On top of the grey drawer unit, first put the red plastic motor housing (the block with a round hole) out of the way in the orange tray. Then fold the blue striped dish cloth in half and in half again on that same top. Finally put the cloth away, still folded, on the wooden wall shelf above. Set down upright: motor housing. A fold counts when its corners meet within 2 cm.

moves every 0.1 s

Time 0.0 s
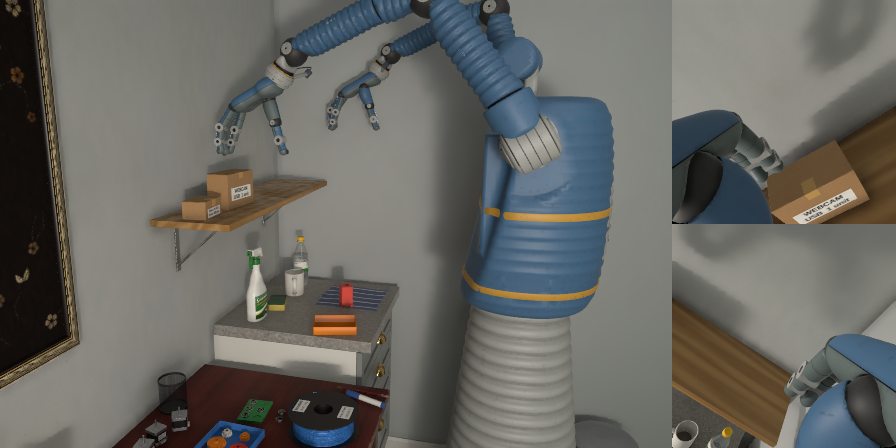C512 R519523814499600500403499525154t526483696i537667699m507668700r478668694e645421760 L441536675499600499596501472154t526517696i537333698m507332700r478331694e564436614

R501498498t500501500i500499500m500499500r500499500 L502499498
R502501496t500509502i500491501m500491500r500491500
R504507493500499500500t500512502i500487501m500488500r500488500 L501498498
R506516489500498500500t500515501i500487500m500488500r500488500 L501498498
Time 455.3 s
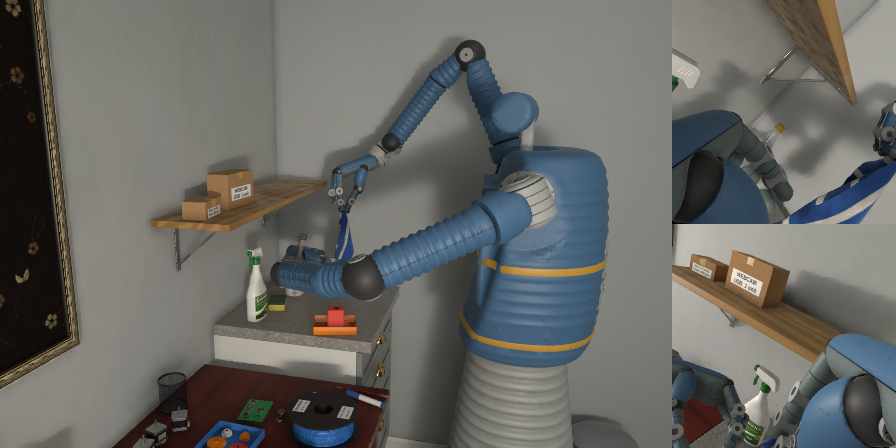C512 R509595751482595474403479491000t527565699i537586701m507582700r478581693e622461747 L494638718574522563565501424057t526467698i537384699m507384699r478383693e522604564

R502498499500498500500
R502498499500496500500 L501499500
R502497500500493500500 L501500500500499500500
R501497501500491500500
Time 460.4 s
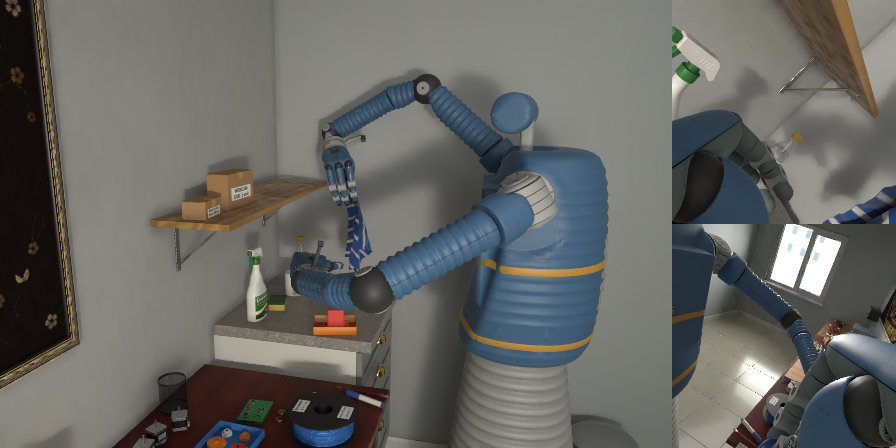C512 R516588752522595478492479403000t526566699i537586701m507582700r478581693e588488763 L497643721562522575577501436057t526467698i537384699m507384699r478383693e526609556

hold
hold
hold
hold
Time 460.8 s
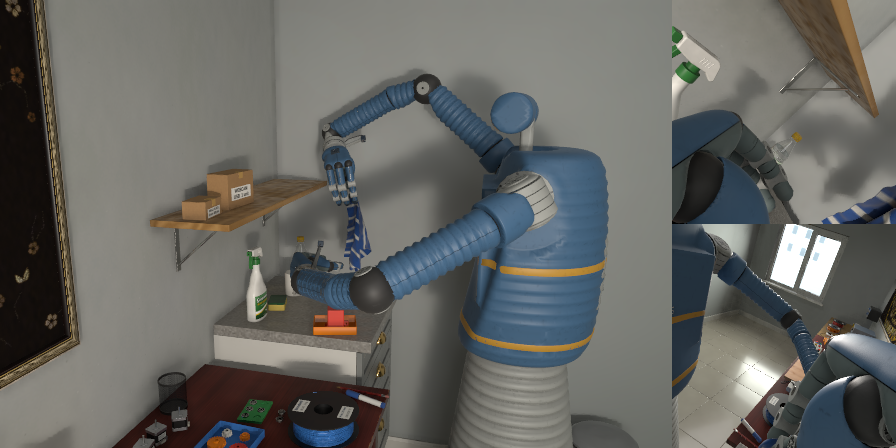C512 R516588752522595478492479403000t526566699i537586701m507582700r478581693e588488763 L497643721562522575577501436057t526467698i537384699m507384699r478383693e526609556

hold
hold
hold
hold
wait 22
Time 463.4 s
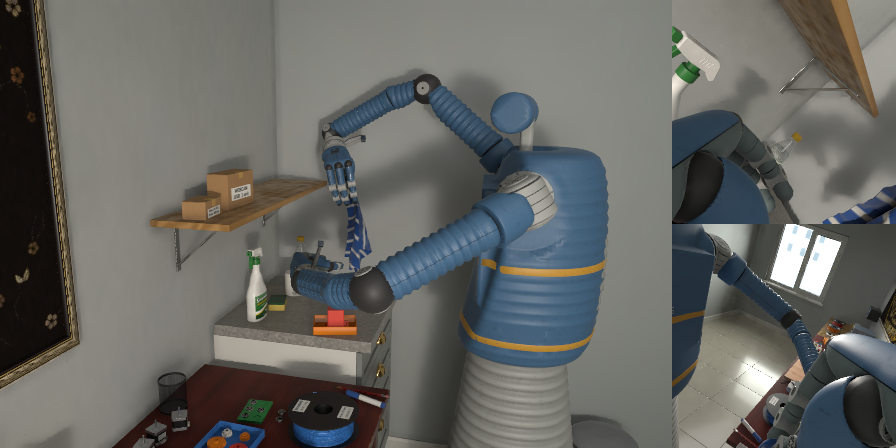C512 R516588752522595478492479403000t526566699i537586701m507582700r478581693e588488763 L497643721562522575577501436057t526467698i537384699m507384699r478383693e526609556

hold
hold
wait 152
R501499499500501501500
R501499499501503503500
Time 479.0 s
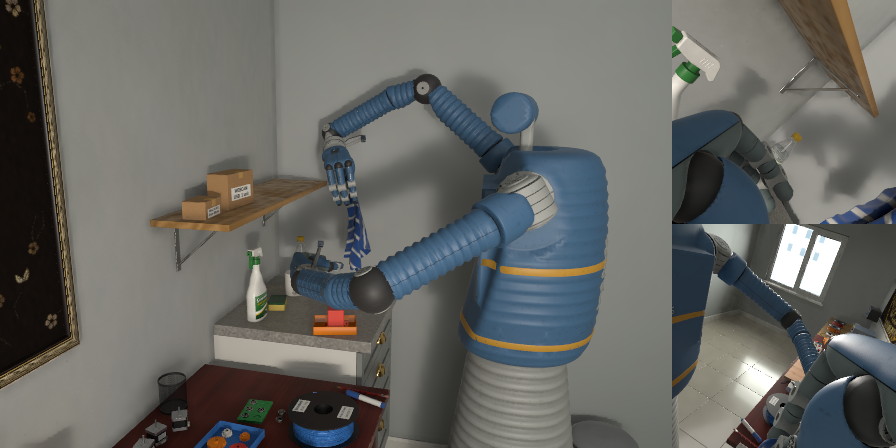C512 R516588752522595478492479403000t526566699i537586701m507582700r478581693e588488763 L497643721562522575577501436057t526467698i537384699m507384699r478383693e526609556

R500499499501505505500
R499499499502507507500e508493504
R499499499502509508500e512490503
R498499498503511509500e515487502
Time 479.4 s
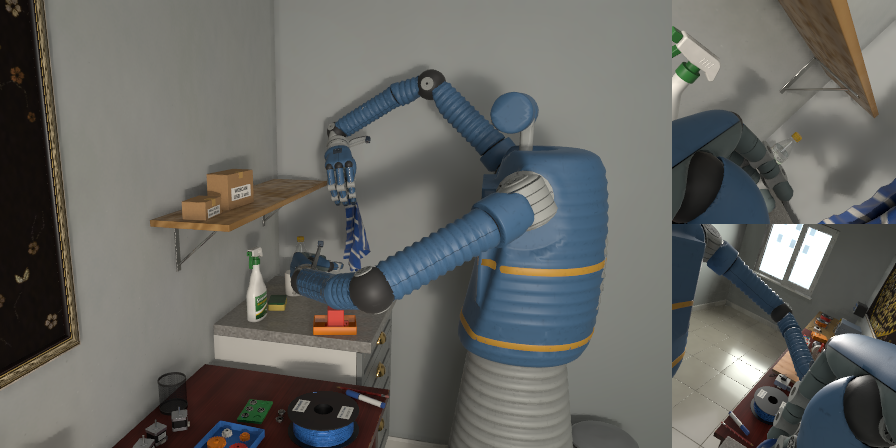C512 R515588752514597478486480403000t526566699i537586701m507582700r478581693e593483763 L497643721562522575577501436057t526467698i537384699m507384699r478383693e526609556

R498499498503512510500
R498499498504511510500
R498499499503511510500
R498499499503511510500
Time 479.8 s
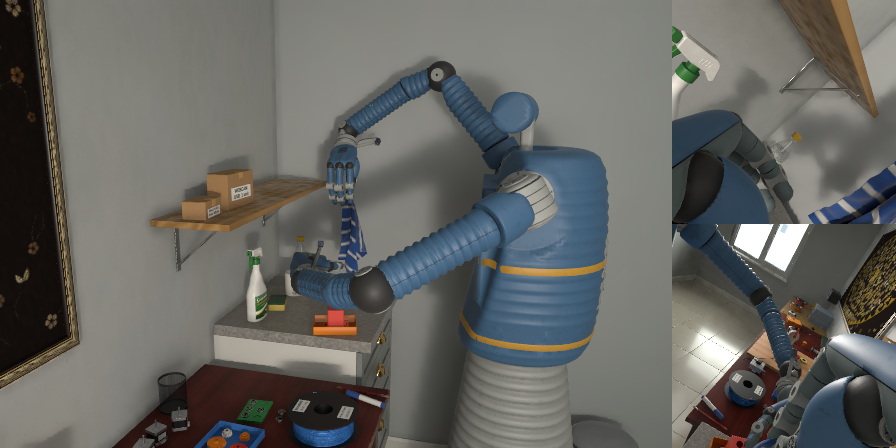C512 R513589752502598480476481405000t526566699i537586701m507582700r478581693e602476762 L497643721562522575577501436057t526467698i537384699m507384699r478383693e526609556

R498499499503511510500
R498499499503511510500
R499499498504511510500
R499499498503511510500
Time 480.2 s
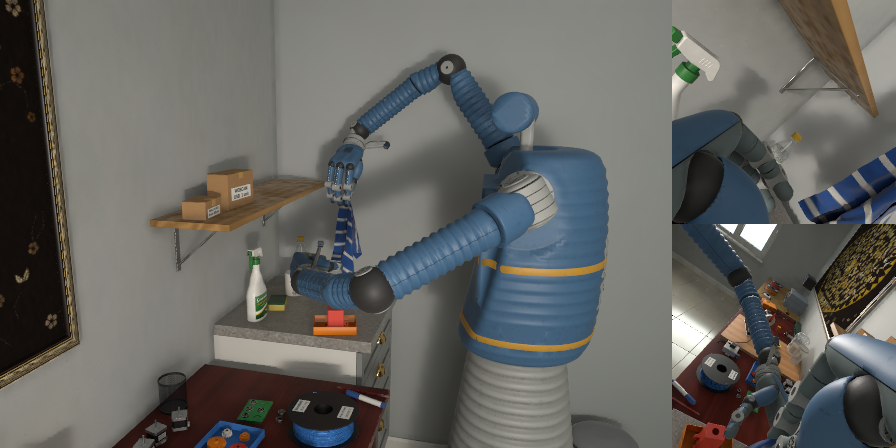C512 R510589752487598485464481409000t526566699i537586701m507582700r478581693e610470761 L497643721562522575577501436057t526467698i537384699m507384699r478383693e526609556

R499499498503511510500e520492505
R499499499503511511500
R498500500503511511500
R499500500503511510500
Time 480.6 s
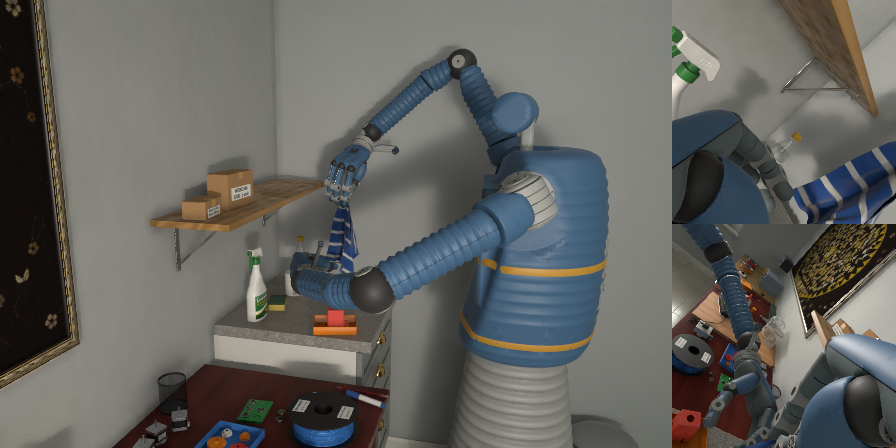C512 R509590752473596492454480413000t526566699i537586701m507582700r478581693e620466762 L497643721562522575577501436057t526467698i537384699m507384699r478383693e526609556

R499500499503511510500
R499499499503511510500
R499499498503511510500
R499499499503511510500
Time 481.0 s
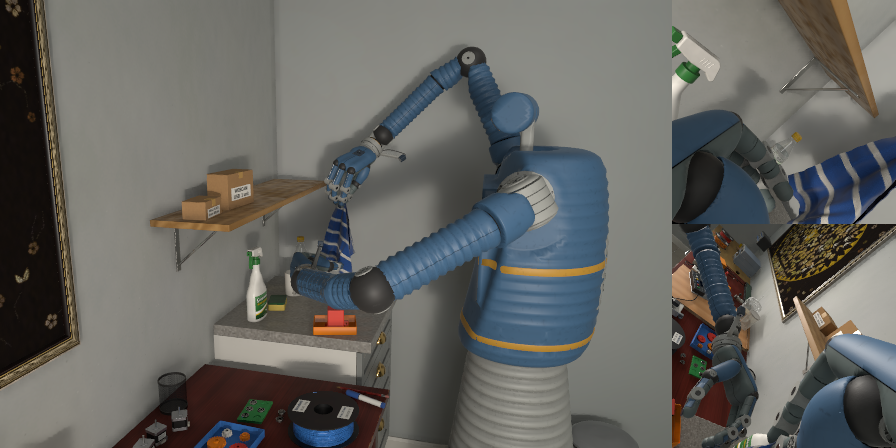C512 R507590753462592500445477420000t526566699i537586701m507582700r478581693e629464767 L497643721562522575577501436057t526467698i537384699m507384699r478383693e526609556

R498500499503511510500e523515547
R498500499503510510500e524525561
R499499498502508509500e518525554
R501499498501506507500e507517533
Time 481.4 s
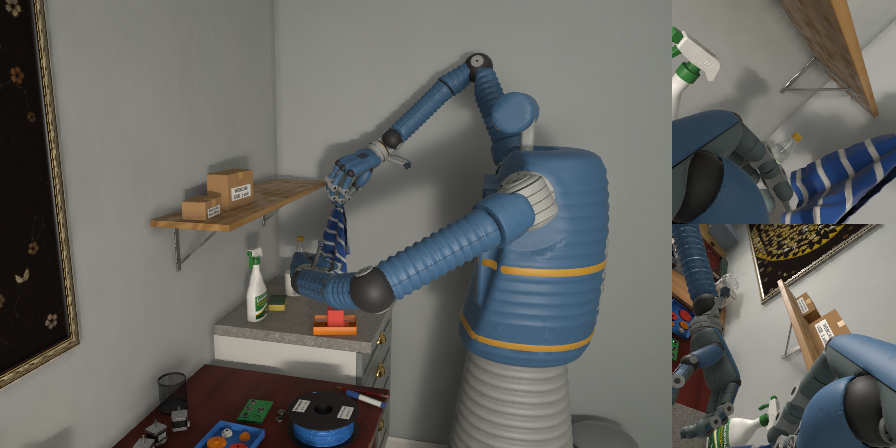C512 R505591753453588510437475426000t526566699i537586701m507582700r478581693e639470783 L497643721562522575577501436057t526467698i537384699m507384699r478383693e526609556

R502499496500505506500e493500499
R500500495501505506500e482487471
R499501495502507507500e473480450
R498501496503509508500e468480438
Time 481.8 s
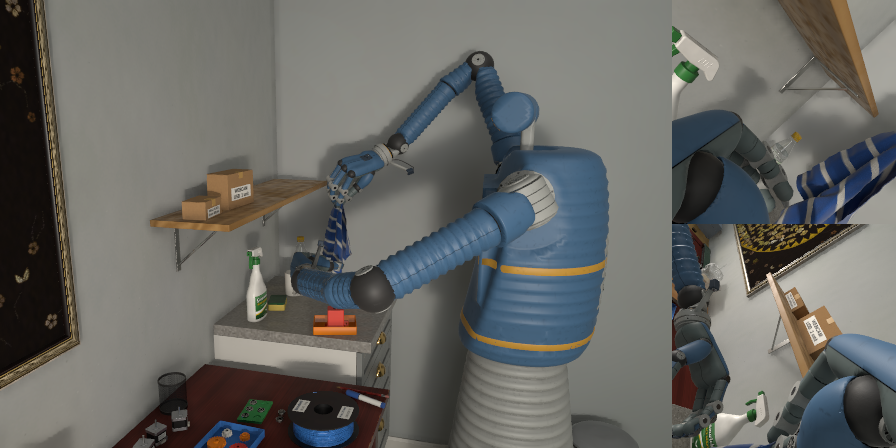C512 R505591753448584513434470431000t526566699i537586701m507582700r478581693e637466776 L497643722562522575577501436057t526467698i537384699m507384699r478383693e526609556

R498501498504510508500e466483437
R499501500504510508500
R499501500504508506500
R499501500503506504500
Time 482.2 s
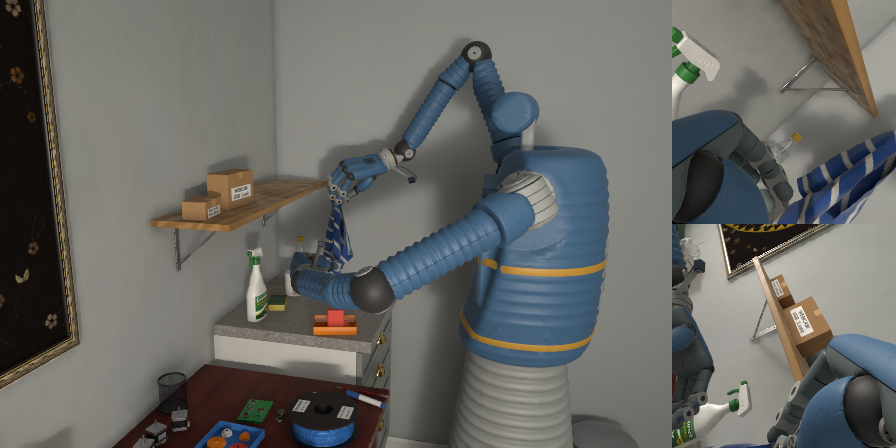C512 R504591754442578523430466438000t526566699i537586701m507582700r478581693e629460756 L497643721562522575577501436057t526467698i537384699m507384699r478383693e526609556

R500500500502503502500
hold
hold
hold
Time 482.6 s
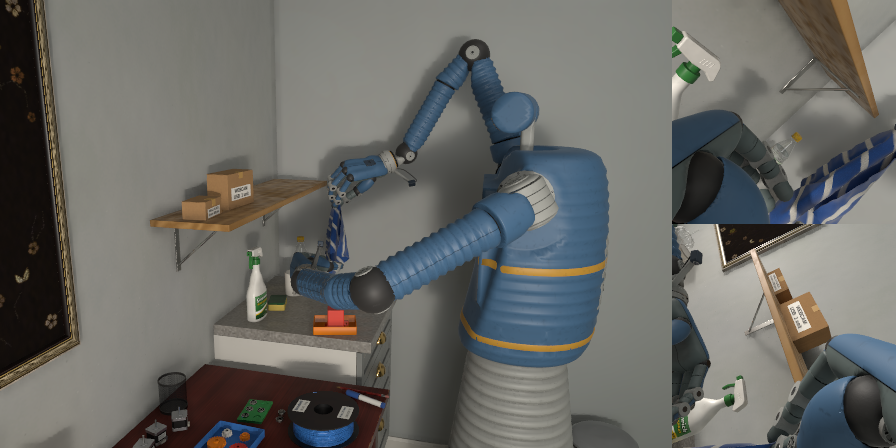C512 R503591754441577525429465439000t526566699i537586701m507582700r478581693e627460751 L497643721562522575577501436057t526467698i537384699m507384699r478383693e526609556

hold
hold
R501498499
hold
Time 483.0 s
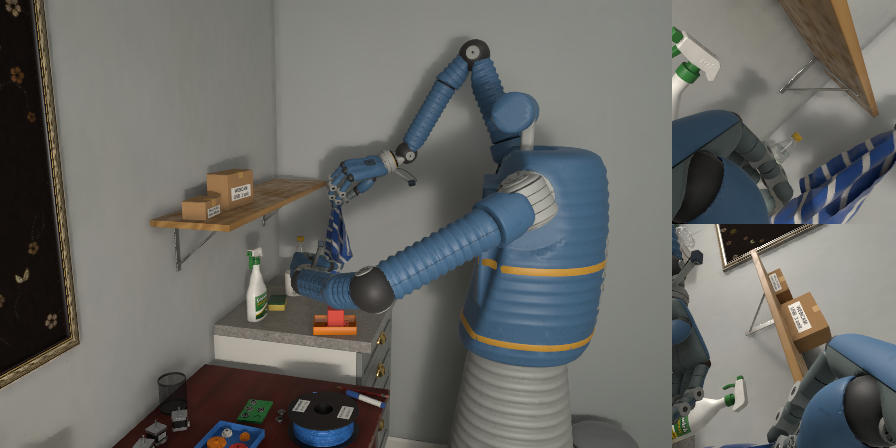C512 R503591754441577525429465439000t527566699i537586701m507582700r478581693e627460751 L497643721562522575577501436057t526467698i537384699m507384699r478383693e526609556

hold
hold
hold
hold
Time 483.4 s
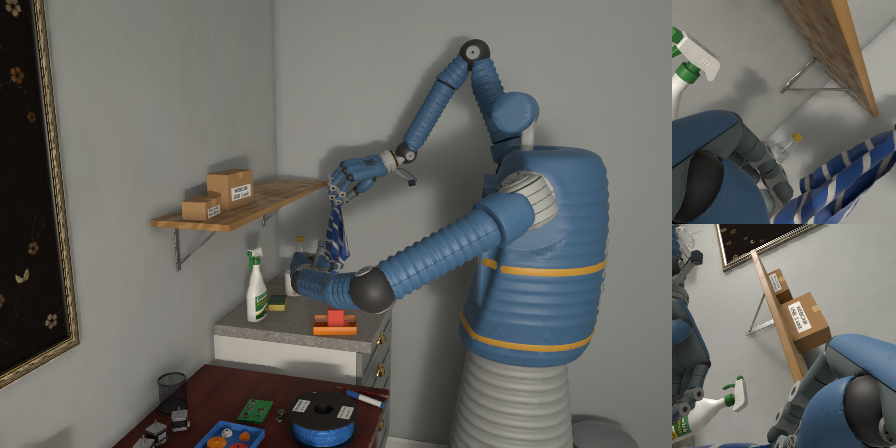C512 R503591754441577525429465439000t527566699i537586701m507582700r478581693e627460751 L497643721562522575577501436057t526467698i537384699m507384699r478383693e526609556

hold
hold
hold
hold
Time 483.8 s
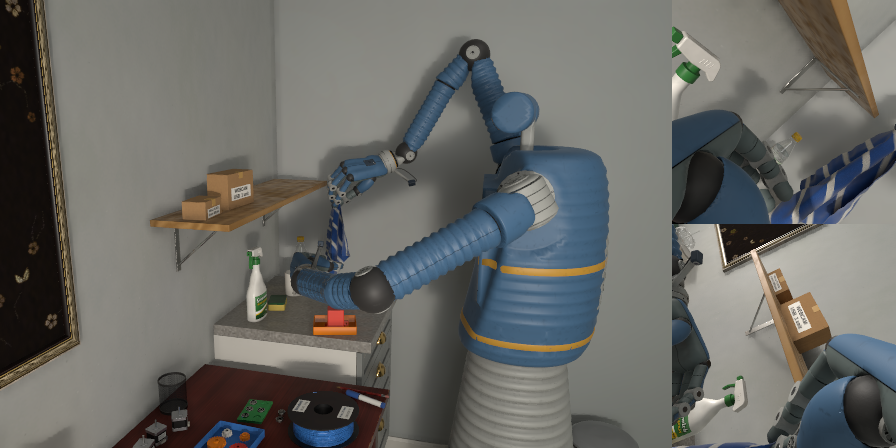C512 R503591754441577525429465439000t527566699i537586701m507582700r478581693e627460751 L497643721562522575577501436057t526467698i537384699m507384699r478383693e526609556

hold
hold
hold
hold
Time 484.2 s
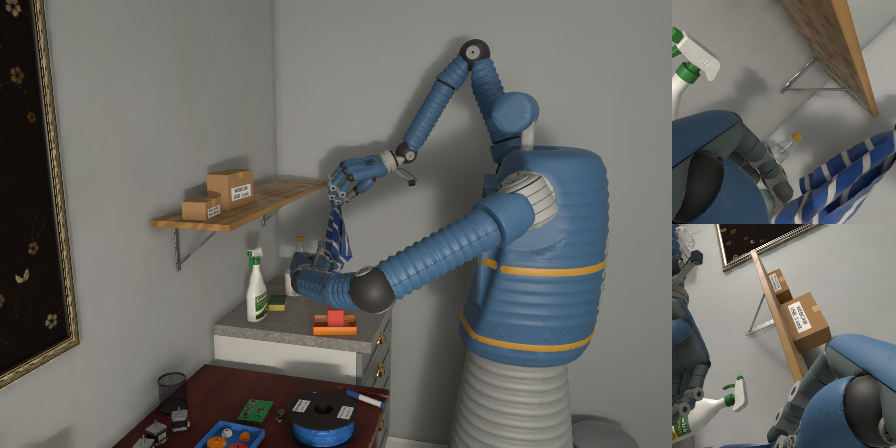C512 R503591754441577525429465439000t527566699i537586701m507582700r478581693e627460751 L497643721562522575577501436057t526467698i537384699m507384699r478383693e526609556

hold
hold
hold
hold
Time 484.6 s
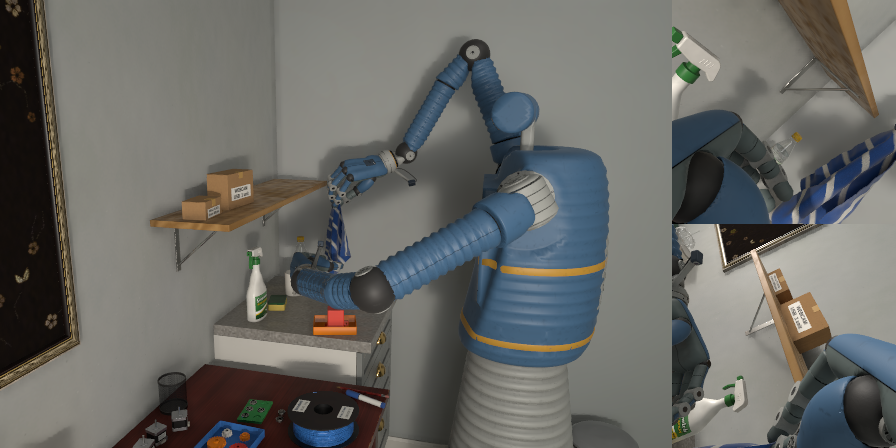C512 R503591754441577525429465439000t527566699i537586701m507582700r478581693e627460751 L497643721562522575577501436057t526467698i537384699m507384699r478383693e526609556

hold
hold
hold
hold
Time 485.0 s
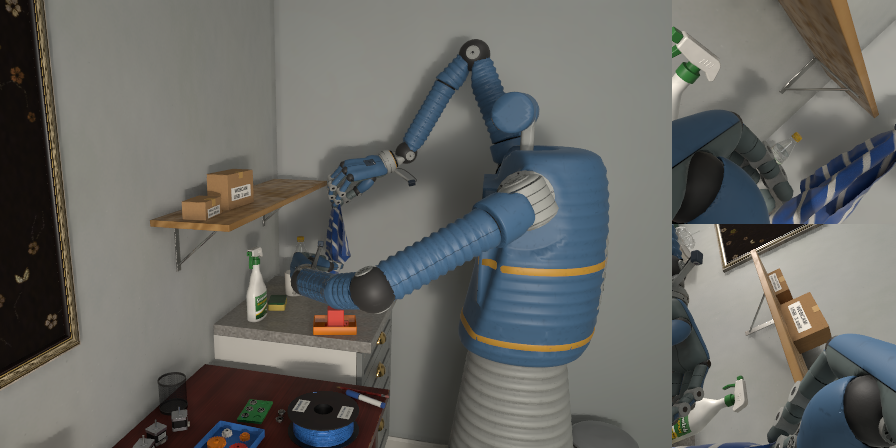C512 R503591754441577525429465439000t527566699i537586701m507582700r478581693e627460751 L497643721562522575577501436057t526467698i537384699m507384699r478383693e526609556

hold
hold
hold
hold
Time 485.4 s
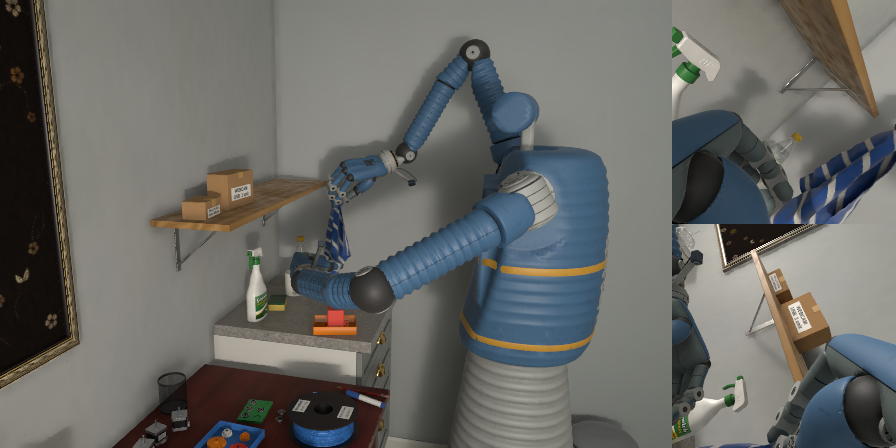C512 R503591754441577525429465439000t527566699i537586701m507582700r478581693e627460751 L497643721562522575577501436057t526467698i537384699m507384699r478383693e526609556

hold
hold
hold
hold
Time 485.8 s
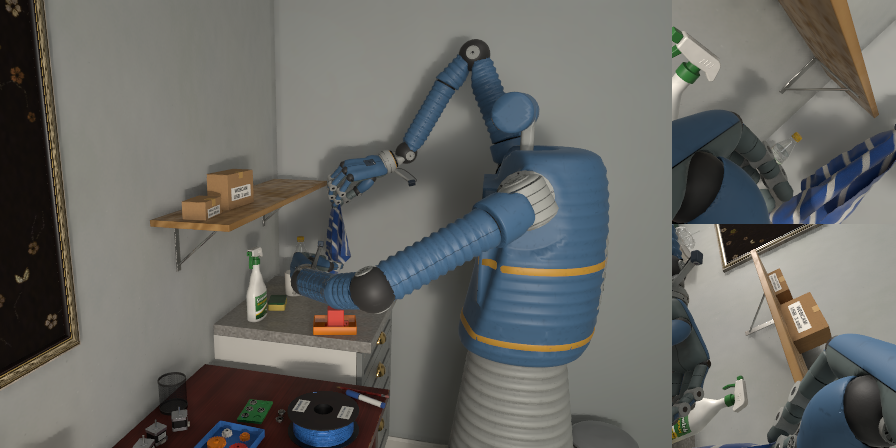C512 R503591754441577525429465439000t527566699i537586701m507582700r478581693e627460751 L497643721562522575577501436057t526467698i537384699m507384699r478383693e526609556

hold
hold
hold
hold
hold
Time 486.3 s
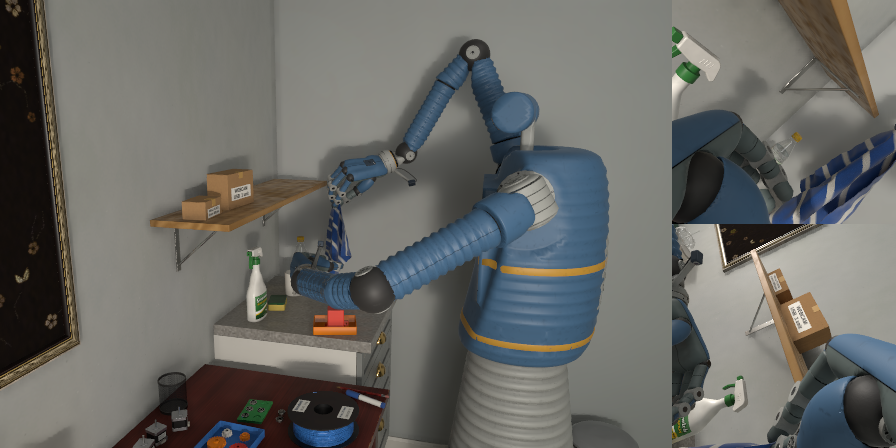C512 R503591754441577525429465439000t527566699i537586701m507582700r478581693e627460751 L497643721562522575577501436057t526467698i537384699m507384699r478383693e526609556

hold
hold
hold
hold
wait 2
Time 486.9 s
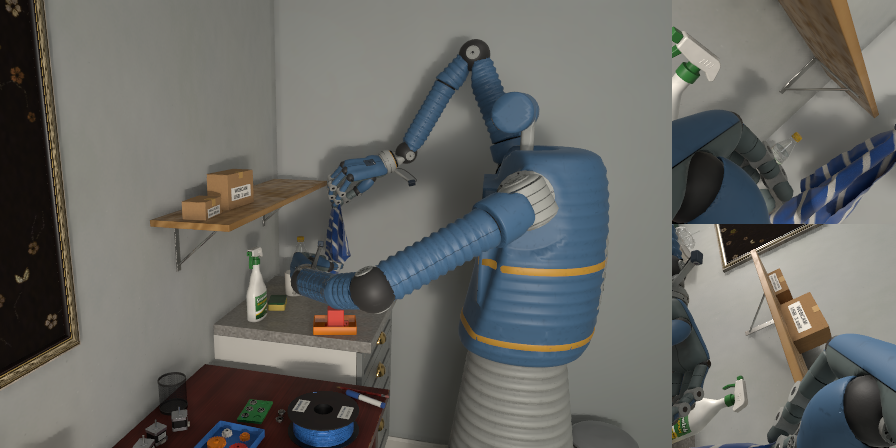C512 R503591754441577525429465439000t527566699i537586701m507582700r478581693e627460751 L497643721562522575577501436057t526467698i537384699m507384699r478383693e526609556

hold
hold
hold
hold
